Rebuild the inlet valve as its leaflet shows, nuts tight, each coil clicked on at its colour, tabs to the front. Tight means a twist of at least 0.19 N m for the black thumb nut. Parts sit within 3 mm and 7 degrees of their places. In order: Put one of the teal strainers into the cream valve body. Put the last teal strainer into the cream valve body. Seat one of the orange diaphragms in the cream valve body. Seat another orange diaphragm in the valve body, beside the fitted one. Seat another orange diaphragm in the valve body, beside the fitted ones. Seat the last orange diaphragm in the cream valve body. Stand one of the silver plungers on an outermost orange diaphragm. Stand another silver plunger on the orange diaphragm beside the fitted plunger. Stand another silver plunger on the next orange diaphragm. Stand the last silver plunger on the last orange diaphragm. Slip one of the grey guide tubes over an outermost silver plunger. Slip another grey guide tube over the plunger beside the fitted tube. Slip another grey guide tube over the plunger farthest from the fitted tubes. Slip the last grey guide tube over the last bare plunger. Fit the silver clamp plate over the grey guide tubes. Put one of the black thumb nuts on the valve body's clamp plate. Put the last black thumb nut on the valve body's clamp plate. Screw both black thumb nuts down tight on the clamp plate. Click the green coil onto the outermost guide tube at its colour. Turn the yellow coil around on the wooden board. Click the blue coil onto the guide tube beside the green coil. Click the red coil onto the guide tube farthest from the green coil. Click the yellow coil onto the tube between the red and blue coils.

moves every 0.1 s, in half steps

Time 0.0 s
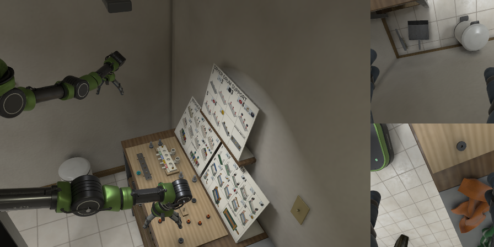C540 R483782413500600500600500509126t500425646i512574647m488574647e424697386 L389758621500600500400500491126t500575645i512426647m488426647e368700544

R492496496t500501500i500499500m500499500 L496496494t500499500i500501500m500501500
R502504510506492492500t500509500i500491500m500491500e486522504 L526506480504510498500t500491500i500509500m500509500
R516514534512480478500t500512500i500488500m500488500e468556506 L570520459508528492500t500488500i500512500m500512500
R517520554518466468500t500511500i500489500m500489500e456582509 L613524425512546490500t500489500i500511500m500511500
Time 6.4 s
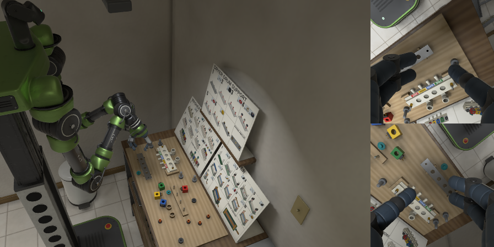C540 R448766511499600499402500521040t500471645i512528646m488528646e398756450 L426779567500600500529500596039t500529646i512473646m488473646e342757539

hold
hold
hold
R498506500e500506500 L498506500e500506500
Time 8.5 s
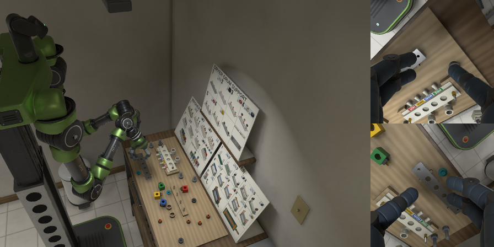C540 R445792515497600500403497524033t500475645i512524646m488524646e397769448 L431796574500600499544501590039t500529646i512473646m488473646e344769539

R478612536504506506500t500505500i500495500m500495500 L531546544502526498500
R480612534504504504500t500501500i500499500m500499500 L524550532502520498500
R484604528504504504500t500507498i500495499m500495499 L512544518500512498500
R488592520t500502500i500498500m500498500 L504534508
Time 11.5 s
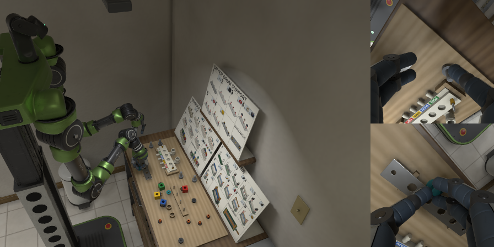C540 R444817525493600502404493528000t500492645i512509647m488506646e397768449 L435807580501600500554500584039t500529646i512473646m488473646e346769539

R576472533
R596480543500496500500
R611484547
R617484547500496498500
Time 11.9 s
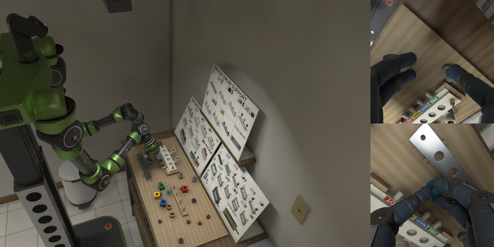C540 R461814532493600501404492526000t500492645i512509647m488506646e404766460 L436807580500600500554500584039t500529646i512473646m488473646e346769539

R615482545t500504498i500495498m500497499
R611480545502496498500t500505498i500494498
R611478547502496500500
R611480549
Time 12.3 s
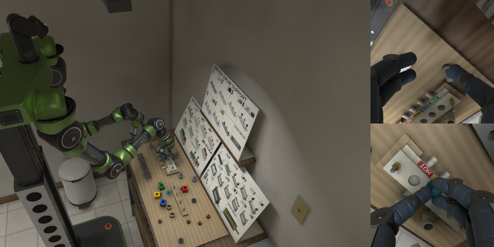C540 R482811541492600501403492524000t500492645i512509647m488506646e416759473 L436807580500600500554500584039t500529646i512473646m488473646e345769539

R607484547500496498500
R594492541
R564510529
R534526516
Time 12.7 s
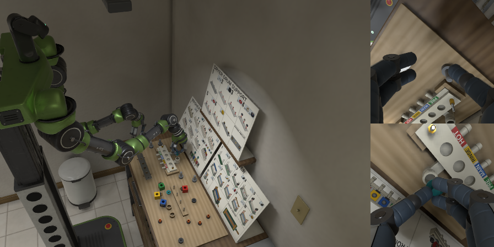C540 R497811548493600501403493522000t500492645i512508647m488506646e429749484 L436807580500600500554500584039t500529646i512473646m488473646e345769539

R512536506
R502532502
R498522498t500503499i500496499m500498500
hold
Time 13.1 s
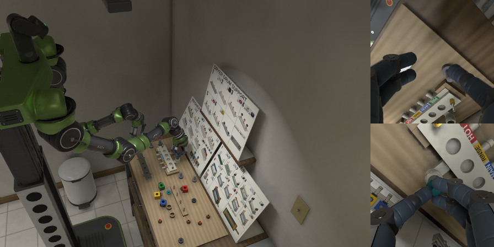C540 R498816549493600501403493522000t500491645i512509647m488506647e431746486 L435807580501600500554500584039t500529646i512473646m488473646e345769538

R498502498i500496498m500498499
hold
hold
R500500500502500502500
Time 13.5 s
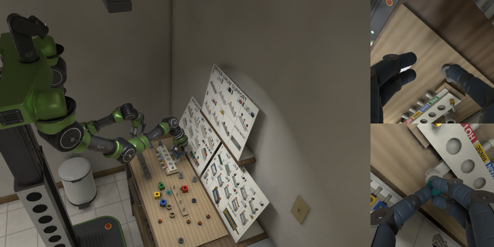C540 R498817549493600501403493522000t500491645i512508647m488506646e431747486 L436807580500600500554500584039t500529646i512473646m488473646e345769539

hold
R502500500
R502500500
R502504500
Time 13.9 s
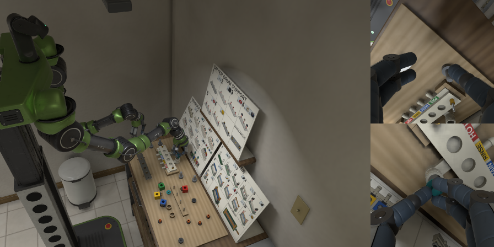C540 R498817550492600502403492522000t500491645i512508647m488506646e431746486 L436807580500600500554500584039t500529646i512473646m488473646e345769539

R500508498
R498514498
R498520498
R498524496t500504498
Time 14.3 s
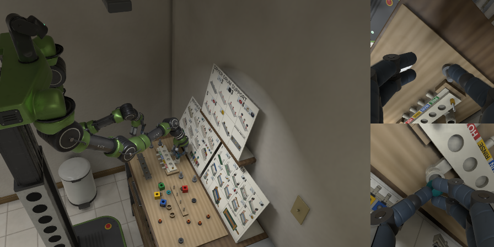C540 R499818550493600502403492522000t500492645i512509646m488505646e432745487 L435807580501600500554500584039t500529646i512473646m488473646e345769539

R496526496t500505498i500495499m500498499
R496526496
hold
Rt500501499i500499499m500502500
R496526496t500493500i500505500m500509501
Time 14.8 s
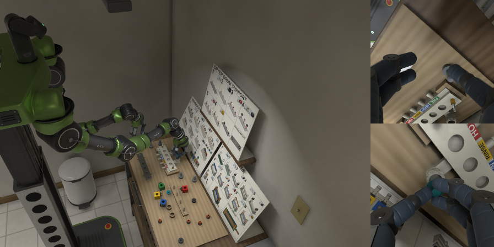C540 R499818550493600502403492522000t500492644i512509646m488506645e432744487 L435807579501600500554500584039t500529646i512473646m488473646e346769539

Rt500488501i500510501m500513502
R496524496t500487502i500511502m500514503
Rt500488502i500512503m500516504
Rt500496501i500512504m500517505
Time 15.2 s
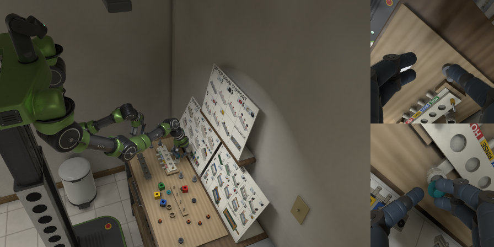C540 R499819550493600503403492522014t500480645i512513643m488509643e433744487 L435807580501600500554500584039t500529646i512473646m488473646e346769539

Ri500513505m500518505
R490518496t500501500i500513505m500519506
R492510496i500511505m500518506
R500480500i500500501m500501501
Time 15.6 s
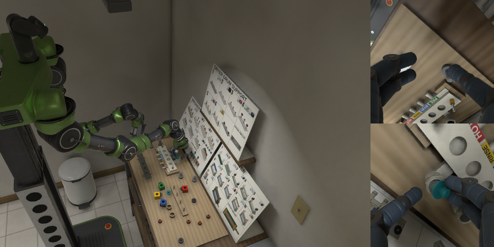C540 R498821550492600502403492522031t500479646i512526648m488528648e432745487 L436807580500600500554500584039t500529646i512473646m488473646e346769539

R498458494i500495499m500493499
R492450480500504500500i500494498m500491498
R489456452500510500500i500495499
R487470426500520500500
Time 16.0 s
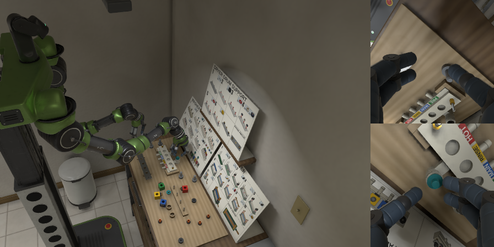C540 R498814547493600502403492524025t500479646i512521647m488521647e430748484 L435807580501600500554500584039t500529646i512473646m488473646e345769539

R483490400500526500500
R479500388500530500500
R475508380498532500500
R473512378498534500500
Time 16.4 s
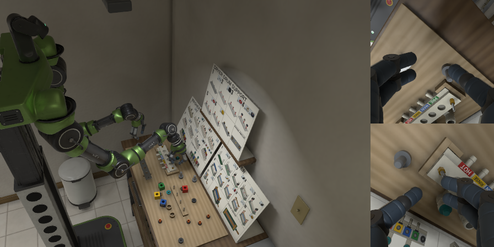C540 R495813531493600504408492538024t500479646i512519647m488520647e423758471 L436807580500600499554500584039t500529646i512473646m488473646e345769539

R473514378498534500500
R473516380498534500500
R475518382498532500500
R475520384498532500500
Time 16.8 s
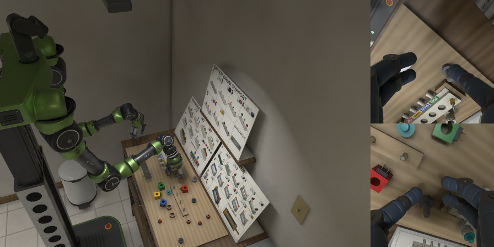C540 R491816507495600505419493559023t500479646i512519647m488520647e415764458 L436807580500600500554500584039t500529646i512473646m488473646e345769539

R479520396498528500500
R481522414500524500500
R489522444
R494522472
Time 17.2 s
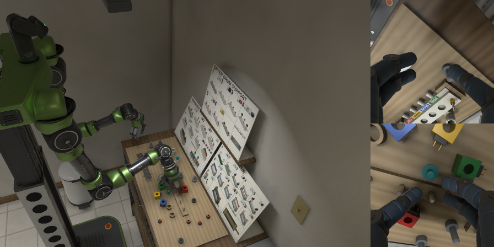C540 R487820491495600506429493570023t500479646i512519647m488520647e408767450 L436807580500600500554500584039t500529646i512473646m488473646e345769539

R498516492498502500500
hold
hold
hold
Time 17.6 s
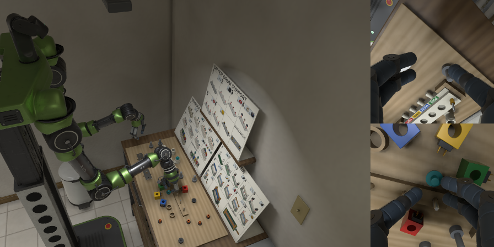C540 R487822490495600505429493571023t500479646i512519647m488520647e408767449 L436807580500600500554500584039t500529646i512473646m488473646e345769539

hold
R498502496
R498508496t500505500i500495500m500496500
R498518496i500494500m500495500
R498524496t500505500i500494500m500495500
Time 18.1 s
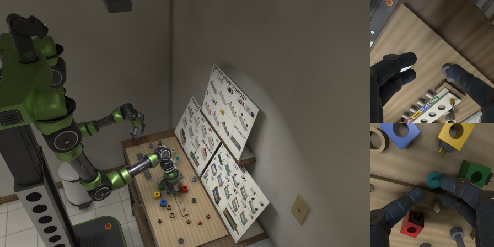C540 R487823490495600505429493571017t500482646i512516647m488517647e408767449 L436807580500600500554500584039t500529646i512473646m488473646e345769539

R498522496t500505500i500494500m500495500
R498516498t500505500i500494500m500495500
R498510498t500505500i500499500m500495500
Rt500505500m500495500
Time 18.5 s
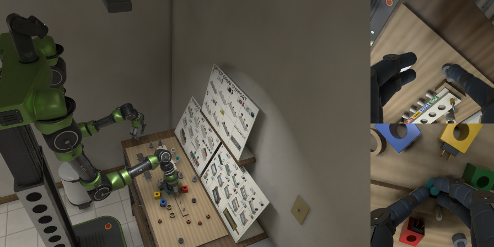C540 R487826490495600505429493571006t500488646i512510647m488512647e407767449 L436807580500600500554500584039t500529646i512473646m488473646e345769539

Rt500505500m500495500
Rt500505500m500495500
Rt500502499i500497499m500499499
R498498498t500504498i500494498m500497499
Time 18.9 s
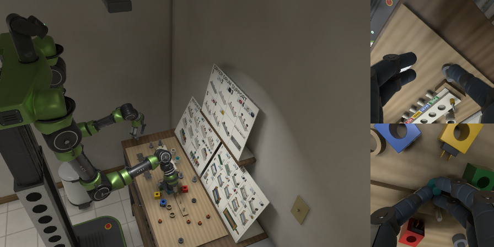C540 R487827490495600505429493571001t500492646i512512647m488507647e408767449 L436807580500600500554500584039t500529646i512473646m488473646e345769539

R498488498t500504497i500493497m500498498
R498474498t500504498i500493498
R500456500t500503499i500494499m500499500
R500446506500498500500i500495499m500499500
